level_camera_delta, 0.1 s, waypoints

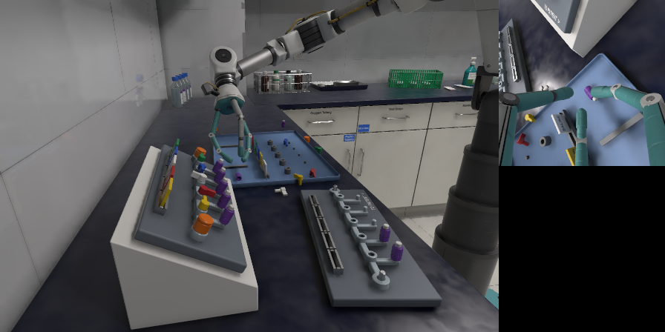R -34 269 720, 15 72 -68, -34 68 65, 27, tips 0 -20 200, 18 10 200, -17 10 200. Base. Camera 326, -1 38 92, 100 2 0

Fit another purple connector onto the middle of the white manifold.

R499508498484515481501t500498500i500500500m499500500 B500500500
